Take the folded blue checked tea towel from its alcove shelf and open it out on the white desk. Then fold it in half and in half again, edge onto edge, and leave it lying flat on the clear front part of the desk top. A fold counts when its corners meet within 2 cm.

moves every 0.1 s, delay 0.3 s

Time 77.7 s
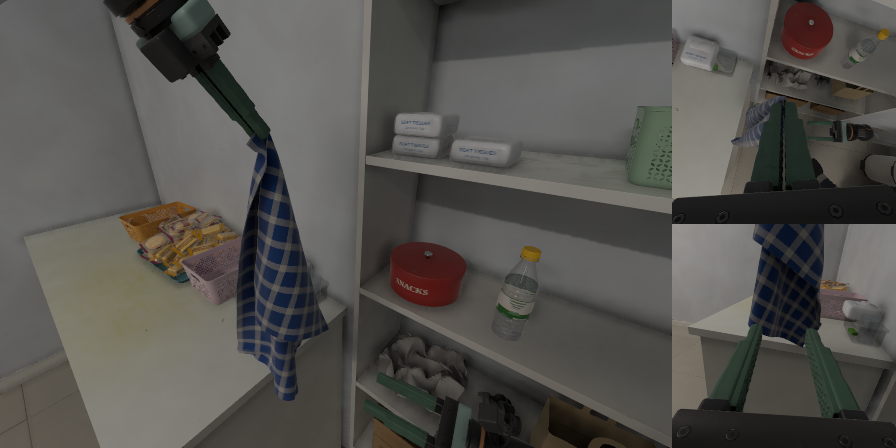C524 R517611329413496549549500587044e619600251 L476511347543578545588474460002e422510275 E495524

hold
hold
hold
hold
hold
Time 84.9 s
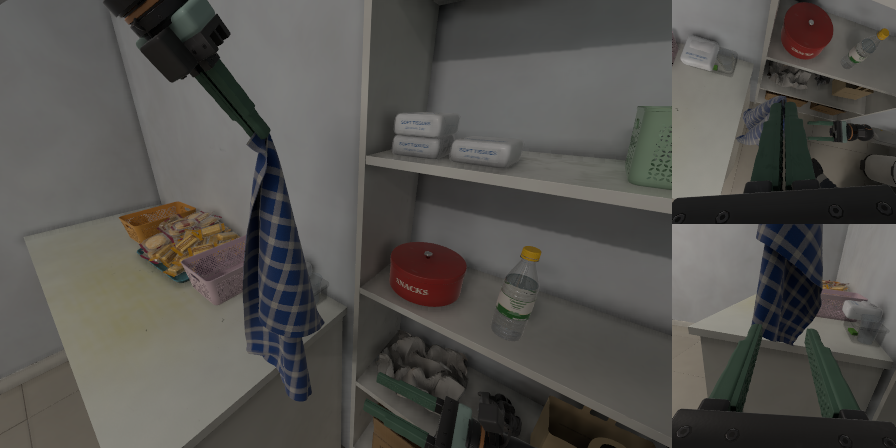C524 R517611329413496549549500587044e619600251 L476511347543578545588474460002e422510275 E495524

hold
hold
hold
hold
hold
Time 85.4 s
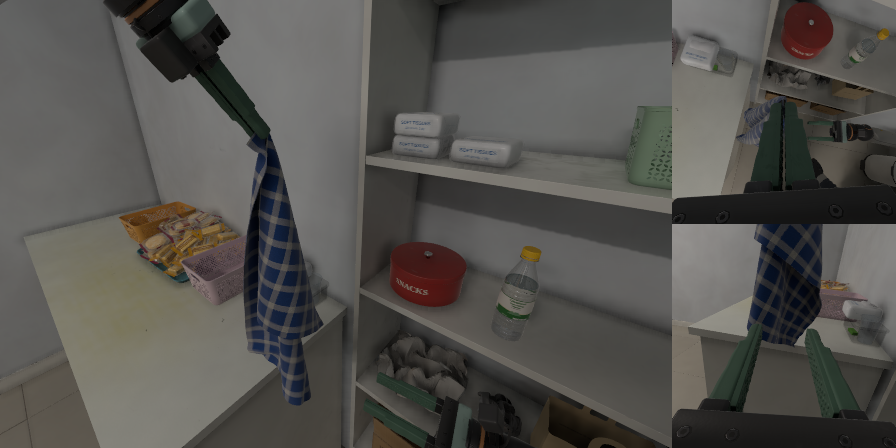C524 R517611329413496549549500587044e619600251 L476511347543578545588474460002e422510275 E495524

hold
hold
hold
hold
hold
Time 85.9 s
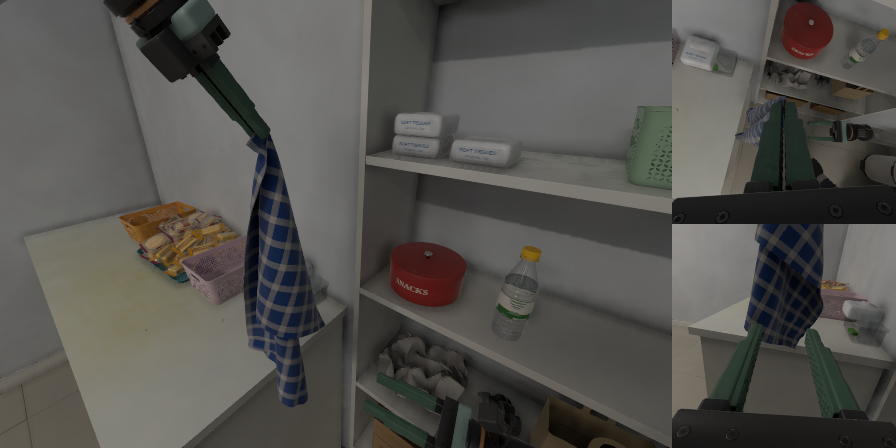C524 R517611329413496549549500587044e619600251 L476511347543578545588474460002e422510275 E495524

hold
hold
hold
hold
hold
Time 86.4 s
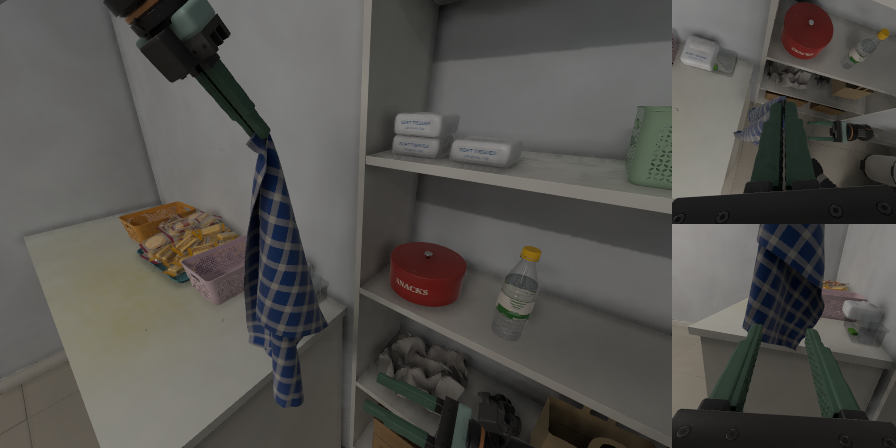C524 R517611329413496549549500587044e619600251 L476511347543578545588474460002e422510275 E495524

hold
hold
hold
hold
hold
